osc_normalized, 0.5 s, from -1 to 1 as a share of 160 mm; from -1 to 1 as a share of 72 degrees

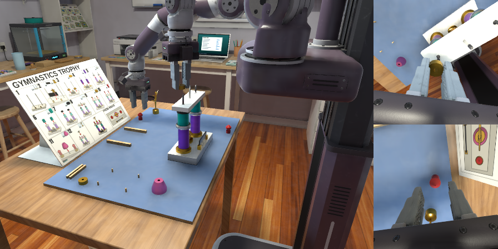R 601 -187 76, 0 0 -100, 100 -1 0, 42. L 317 56 258, 0 0 -100, -70 -71 0, 23. Base. Camera 41 790 471, 30 -86 -40, -94 -33 0

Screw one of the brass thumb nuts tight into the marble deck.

[0.000, 0.000, 0.000, 0.000, 0.000, 0.000, 0.10, -0.023, -0.010, -0.061, 0.000, 0.000, 0.000, 0.99, 0.000, 0.000, 0.000]
